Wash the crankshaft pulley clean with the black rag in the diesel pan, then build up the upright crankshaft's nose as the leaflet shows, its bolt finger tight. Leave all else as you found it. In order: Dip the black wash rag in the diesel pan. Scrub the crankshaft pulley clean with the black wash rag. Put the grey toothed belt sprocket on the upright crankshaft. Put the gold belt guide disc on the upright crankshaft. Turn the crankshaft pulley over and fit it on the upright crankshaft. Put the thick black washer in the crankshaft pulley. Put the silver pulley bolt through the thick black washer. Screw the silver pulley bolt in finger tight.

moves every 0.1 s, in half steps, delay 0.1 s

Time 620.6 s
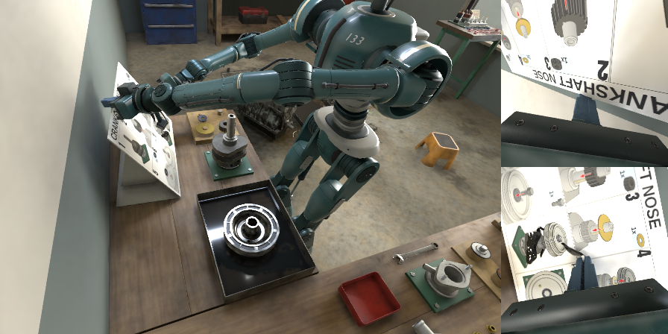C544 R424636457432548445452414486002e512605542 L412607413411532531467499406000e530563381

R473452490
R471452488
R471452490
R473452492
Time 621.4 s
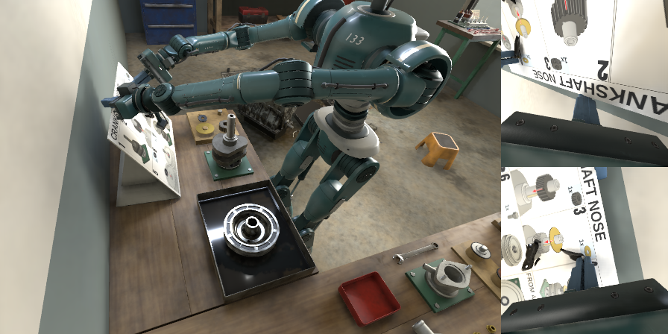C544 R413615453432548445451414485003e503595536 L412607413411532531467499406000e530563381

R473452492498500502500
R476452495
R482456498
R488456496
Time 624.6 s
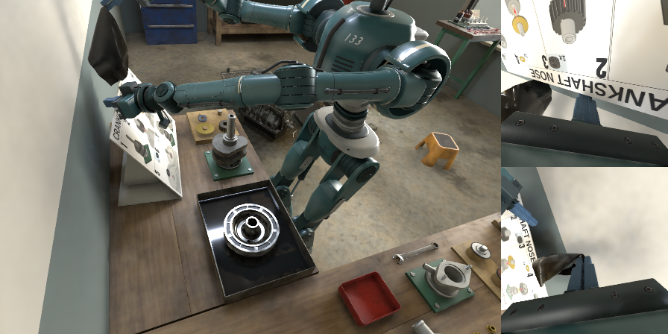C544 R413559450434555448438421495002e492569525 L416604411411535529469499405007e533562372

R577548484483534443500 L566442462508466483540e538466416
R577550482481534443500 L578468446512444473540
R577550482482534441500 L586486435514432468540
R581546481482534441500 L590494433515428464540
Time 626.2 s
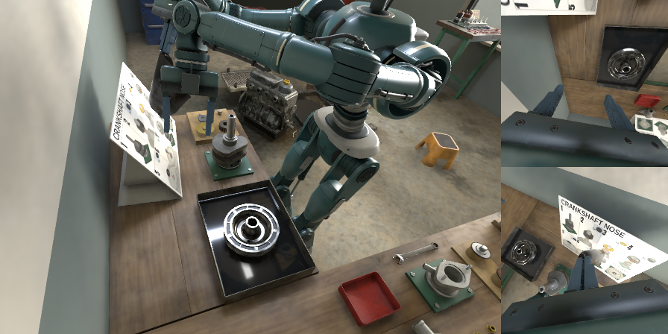C544 R449579442474585454413500550002e492575521 L479590364503592462595509529075e546543352

L536490454519412509500e524490475
L534492454519412509500
L532494456517410508500
L530498458515412508500
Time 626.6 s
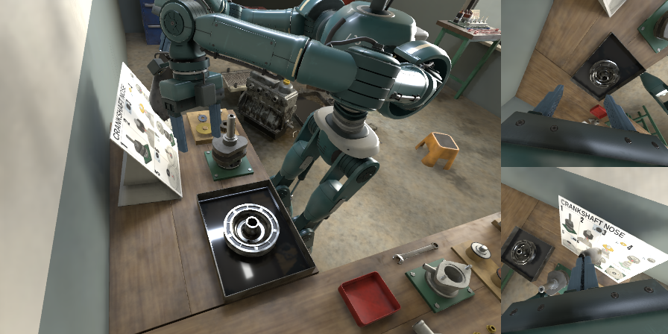C544 R449579442474585454413500550002e492575521 L486588354515597482556506583075e552543346

L530500458511412508500
L528500457509410505500
L526502459510410503500
L523506461508410503500
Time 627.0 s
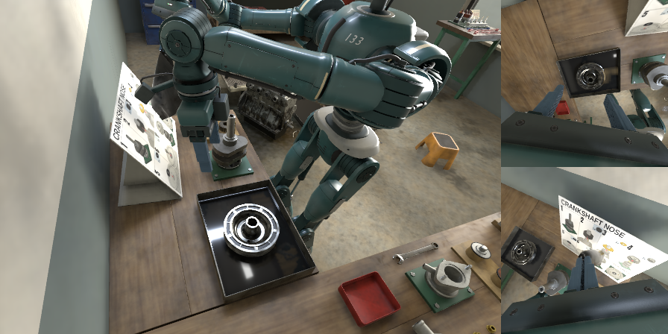C544 R449579442474585454413500550002e492575521 L492588344516599501493500600075e558545339

L521508463504410501500
L521508463502408498500
L521510463503408496500e533502476
L521512463503410496500
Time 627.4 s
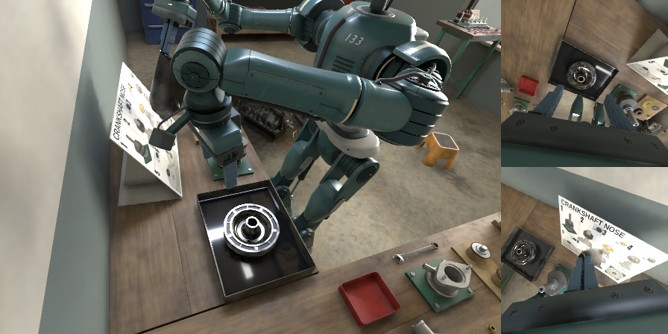C544 R449579442474585454413500550002e492575521 L498590336512598514432498573075e566546333

L519512464503410496500
L519512464503414496500
L514510470503432496500
L511506481502452498500
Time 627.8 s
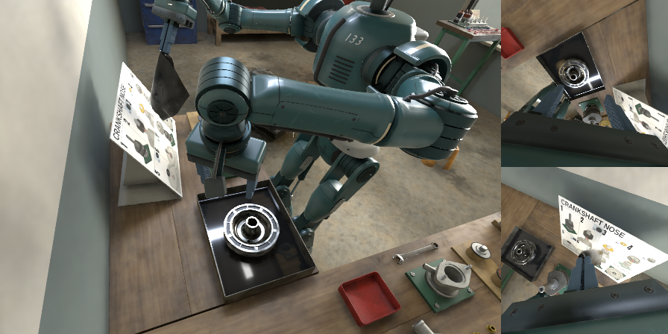C544 R449579442474585454413500550002e492575521 L502592329503598521402499521075e573548328

L505502493500476500500
L503500496500492500500
hold
hold
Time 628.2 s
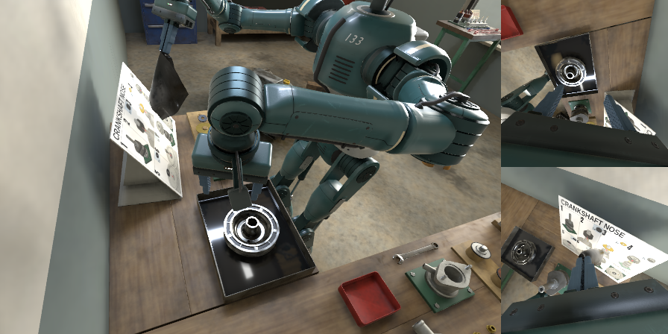C544 R449579442474585454413500550002e492575521 L503593328501598521400499509075e575548327

hold
hold
R502500500
hold
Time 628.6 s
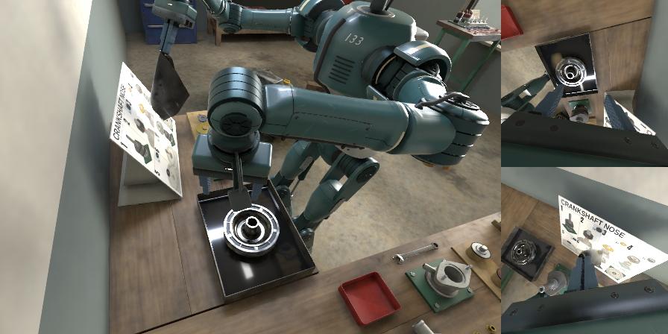C544 R449579442474585454413500550002e492575521 L503593327501598521400499510075e575548327

R502500500
hold
hold
hold
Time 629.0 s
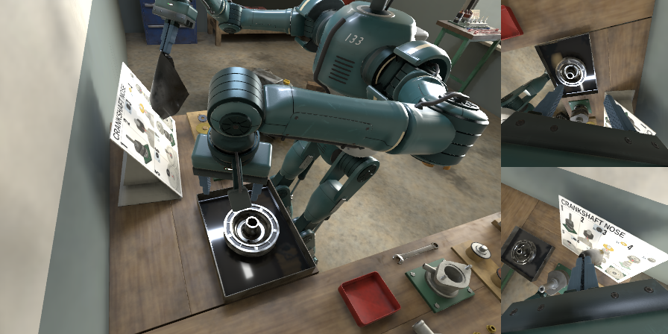C544 R450579442474585454413500550002e492575521 L503593328501598521400499510075e575548327

B498502502
B492507509
B482515521
R505496497 B472522531
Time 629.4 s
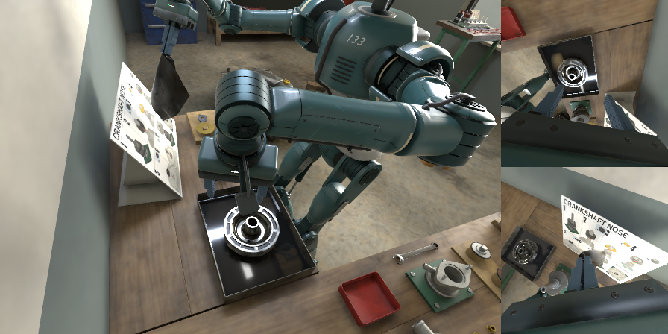C544 R454580437475585453412501547002e494575517 L510593324501598521400499507075e583548325

B466527537
B465528539
B468525535
B476519527
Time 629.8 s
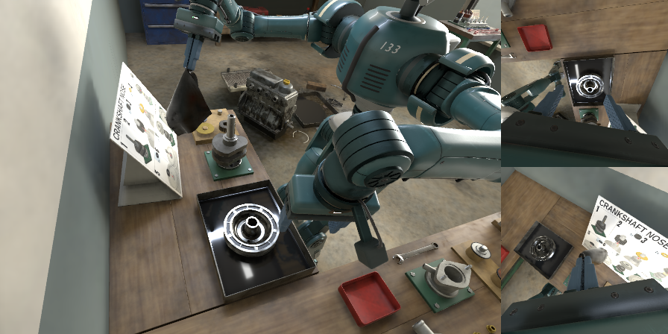C544 R475579414480585451407500537002e506575499 L544593309498598521400499496075e615548319

R497502503498500499500 B486510516
R495502503
L493500502
hold
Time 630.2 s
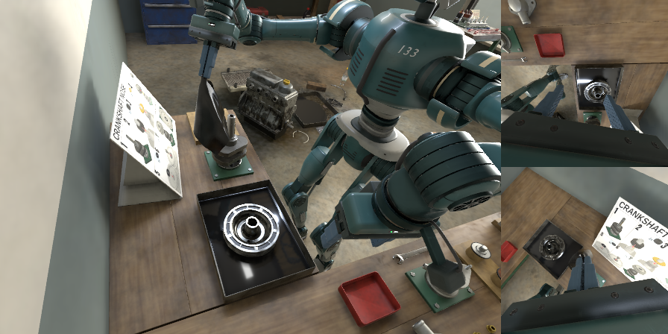C544 R480579410481584450406500535002e509575496 L552593306497598521400499493075e623548318

hold
hold
hold
hold
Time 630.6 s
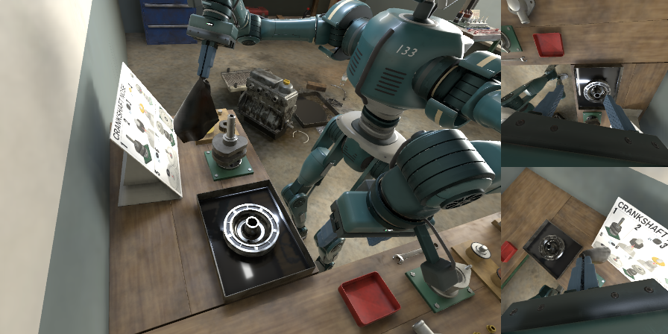C544 R480579410481584450406500535002e509575496 L552593306497598521400499493075e623548318

E501500
E516500
E542500
E567500
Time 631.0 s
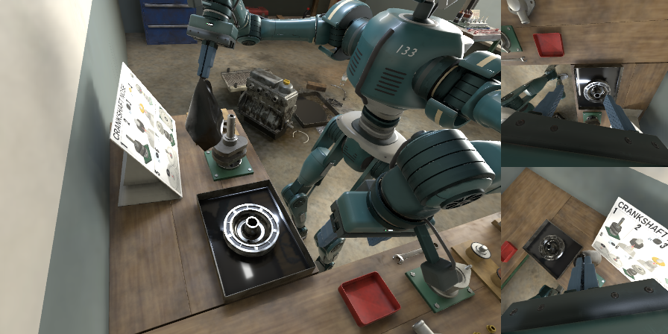C544 R480579410481584450406500535002e509575496 L552593306498598521400499493075e623548318

E576500
E561500
hold
hold
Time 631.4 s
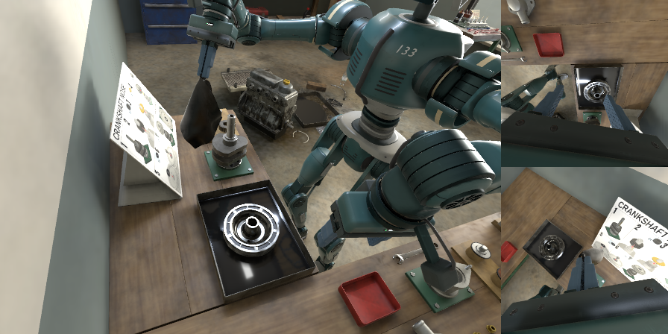C544 R480579410481584450406500535002e509575496 L552593306497598521400499493075e623548318

hold
hold
hold
hold
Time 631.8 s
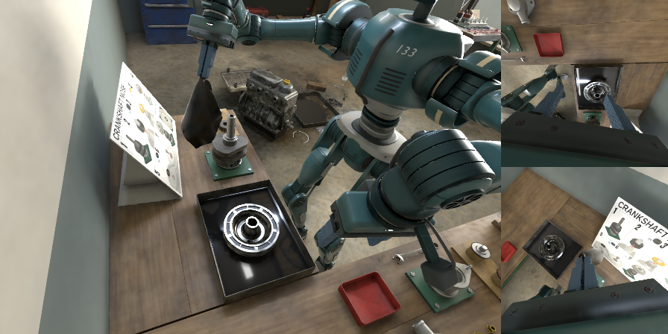C544 R480579410481584450406500535002e509575496 L552593306498598521400499493075e623548318

hold
hold
hold
hold
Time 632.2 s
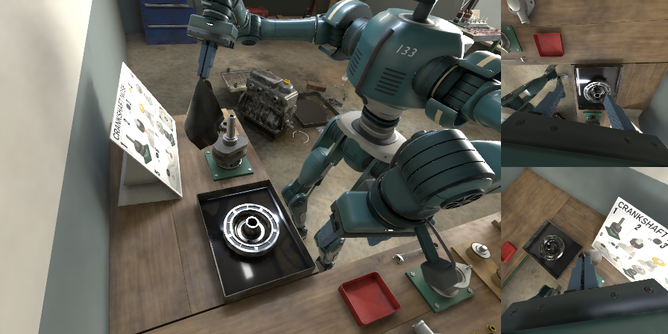C544 R480579410481584450406500535002e509575496 L552593306498598521400499493075e623548318

hold
hold
hold
hold
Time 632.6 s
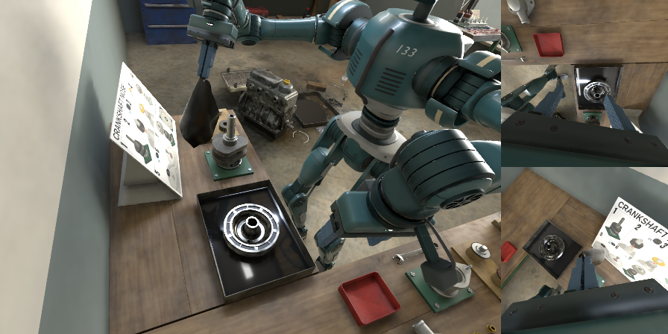C544 R480579410481584450406500535002e509575496 L552593306498598521400499493075e623548318

hold
hold
hold
hold
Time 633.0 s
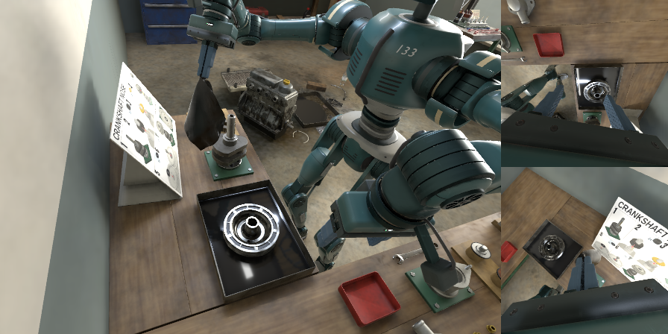C544 R480579410481584450406500535002e509575496 L552593306498598521400499493075e623548318

hold
hold
hold
hold
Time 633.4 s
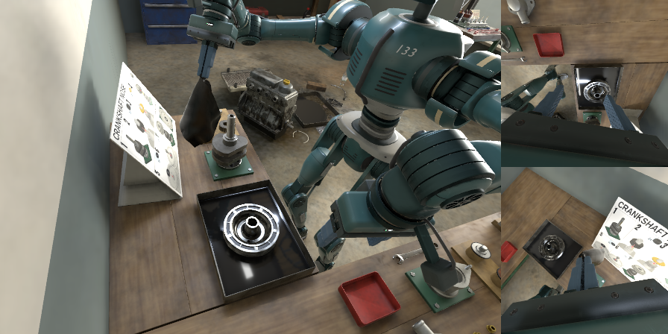C544 R480579410481584450406500535002e509575496 L552593306498598521400499493075e623548318

hold
hold
hold
hold
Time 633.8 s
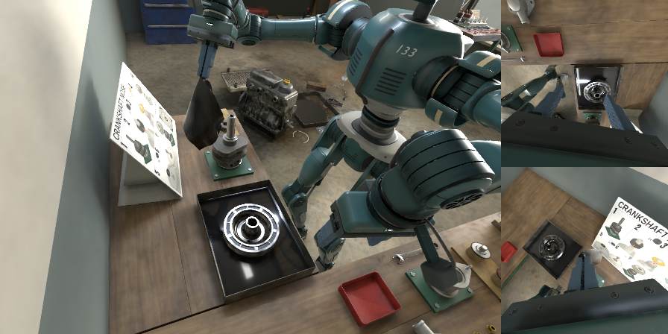C544 R480579410481584450406500535002e509575496 L552593306498598521400499493075e623548318

hold
hold
hold
hold
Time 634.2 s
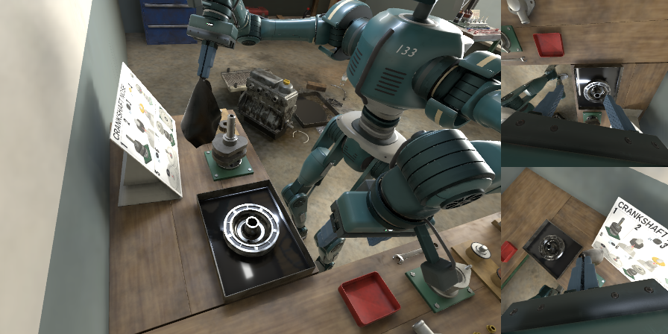C544 R480579410481584450406500535002e509575496 L552593306498598521400499493075e623548318

hold
hold
hold
hold
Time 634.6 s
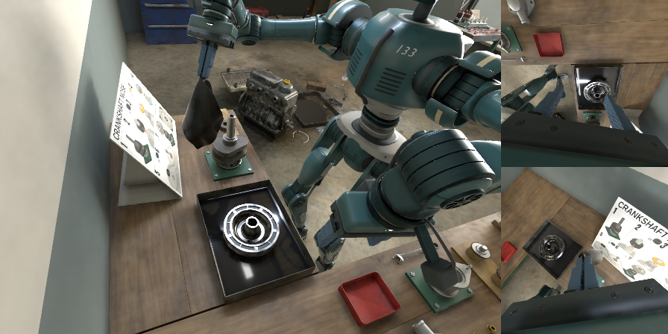C544 R480579410481584450406500535002e509575496 L552593306498598521400499493075e623548318

hold
hold
hold
Re499484512
